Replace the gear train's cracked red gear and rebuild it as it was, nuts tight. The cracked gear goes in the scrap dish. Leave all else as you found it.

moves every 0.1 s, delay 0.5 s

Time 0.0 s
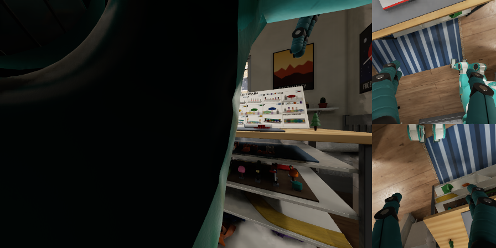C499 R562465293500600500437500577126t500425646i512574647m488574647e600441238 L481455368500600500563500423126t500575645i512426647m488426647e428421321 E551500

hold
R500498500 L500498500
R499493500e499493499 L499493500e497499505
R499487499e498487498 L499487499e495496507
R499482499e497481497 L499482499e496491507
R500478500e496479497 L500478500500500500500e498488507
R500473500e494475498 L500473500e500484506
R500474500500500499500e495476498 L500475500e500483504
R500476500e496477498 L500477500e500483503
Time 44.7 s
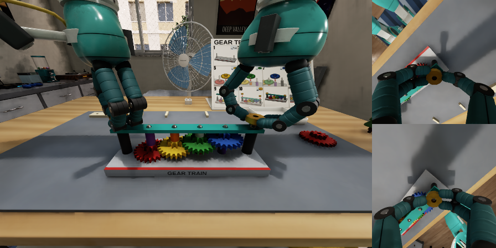C525 R529522297500600500572500431018t500480629i512516630m488515630e602448289 L473522297500600500425500566019t500521629i512486630m488484630e400475291 E500526

hold
hold
R502500500500502500500 L498500500500502500500
R504500499500505500500 L496500500500505500500
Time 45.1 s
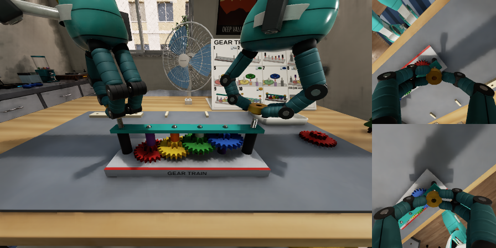C525 R529518298500600500572500431019t500480629i512516630m488515630e602446289 L473518297500600500425500566019t500521629i512486630m488484630e400473291 E500526

R508500499500511500500 L492500500500511500500
R513500500500518500500e512496491 L487500500500518500500
R519500500500525500500e515495487 L480500499500526500500
R524500499500531500500e520496483 L475500499500533500500
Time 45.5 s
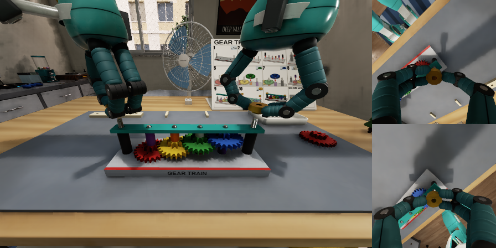C525 R529518298500600500572500430019t500480629i512516630m488515630e602446289 L473518297500600500426500567019t500521629i512486630m488484630e400473291 E500526

R526501499500533500500e522498481 L473500501500535500500t500495498i500504498m500505498
R525502500500532500500e519499482 L474501501500533500500t500494497m500505497
R519509500500526500500t500505498 L479507501500527500500i500505498m500506497
R513519500500517499500 L485517499500519500500
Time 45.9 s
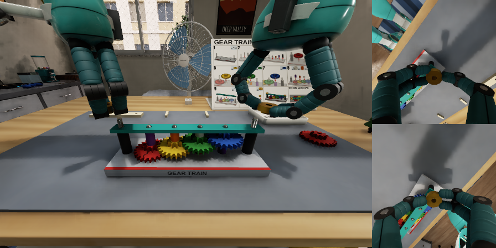C525 R535518297500600500552500414019t500480629i512516630m488515630e607444285 L467518297500600500446500584019t500521629i512486630m488484630e394472287 E500526

R507530500499509499500 L491530499499511500500
R503538500500504500500 L495540501t500496498i500503498m500504498
R501539499 L499541501500501500500
R501532500t500506498i500495498m500496498 L501533501t500495498
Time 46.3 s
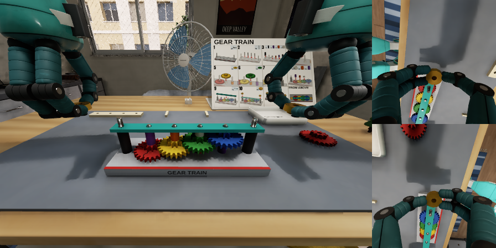C525 R545520297499600501508501400019t500480629i512516630m488515630e615445277 L456519298500600500490500599019t500521629i512486630m488484630e385471279 E500526

R501522501t500507497i500494497m500495498 L501523501t500494498m500505498e501509499
R500513501t500506498i500495498 L500514500t500494497i500504498
R500507500t500503499i500498499m500498499 L500506499t500497499i500502499m500503499
Rt500499500i500500501m500501500 L500502499t500501500i500500501m500499500
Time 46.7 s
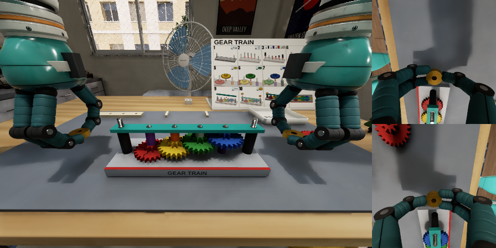C525 R547535297500600500500500400019t500480629i512516630m488515630e616452279 L454535297500600499500501600019t500521629i512486630m488484630e383478276 E500526

Rt500498500i500502500m500502500 Lt500502500i500498500m500498500
Rt500497500i500503500m500503500 Lt500503500i500497500m500497500
Rt500496500i500504500m500504500 Lt500504500i500496500m500496500
Rt500492501i500510500m500511500 Lt500508501i500489500m500491500
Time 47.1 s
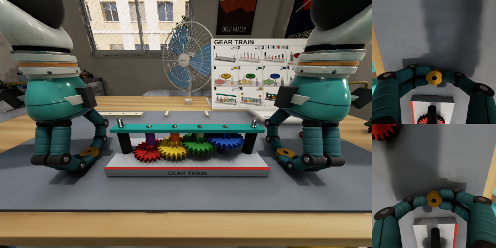C525 R547542297500600500500500400019t500480629i512516630m488515630e615456281 L454542298500600500500500600019t500521629i512486630m488484630e383481276 E500526

Rt500495500i500508500m500509500 Lt500508501i500490500m500493500
Rt500498500
Lt500504501
Lt500502501
hold
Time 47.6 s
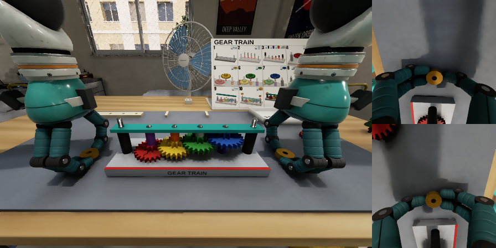C525 R547542297500600500500500400026t500476629i512519631m488519630e615456281 L454542297500600500500500600026t500525629i512483630m488480630e383481276 E500526

hold
Lt500499500
hold
hold
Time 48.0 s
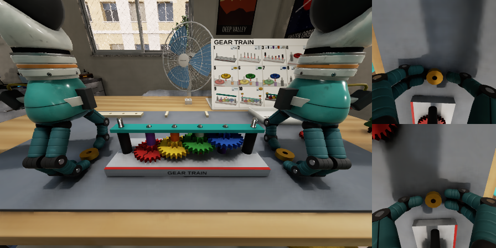C525 R547542297500600500500500400037t500472629i512526631m488527630e615456281 L454542297500600500500500600040t500531630i512474630m488474630e383481276 E500526

Lt500499500
R500497500 L500498500
R501492500e501492498 L500493500t500499500
R500484500 L500483500t500498500
R498476499 L501472501t500498500
R498470499 L506463501
R500468499 L514458500i500501500
R501468500 L526461499t500498500m500501500
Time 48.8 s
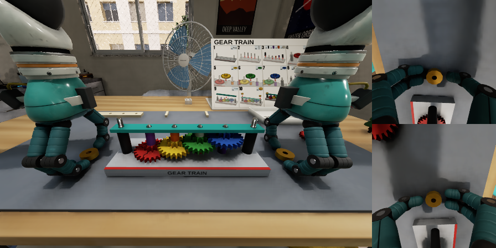C525 R547540297500600500500500400037t500472629i512526631m488527630e615455280 L454540297500600499500501600039t500530629i512473630m488474630e383481276 E500526

R501469501 L537469499t500499500m500500501
R501474502 L545480499e542492533
R500481501e500489496 L551490500e547486532
R500490500 L554496500e550489528
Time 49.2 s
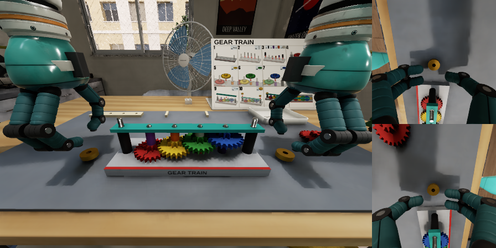C525 R547528297500600501500501400037t500472629i512526631m488527630e616449278 L457526298500600500500500600037t500528630i512474630m488474630e385474279 E500526

R500496500 L555499501
R500500500 L548501501
L539501501
L527500500
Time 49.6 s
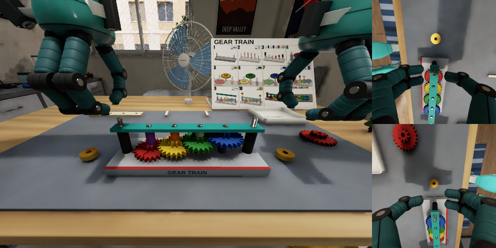C525 R547517297500600500500500400037t500472629i512526631m488527630e617443275 L475516297500600499500501600036t500527630i512474630m488474631e402469293 E500526

L517500499
L509500499
hold
hold
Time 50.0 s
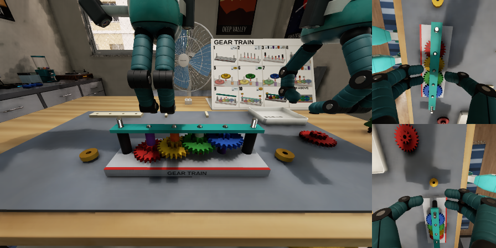C525 R547516297500600500500500400037t500472629i512526631m488527630e617443275 L496516298499600499500501600036t500527630i512474630m488474631e423469301 E500526

hold
L501504500
L501510499
L501519499
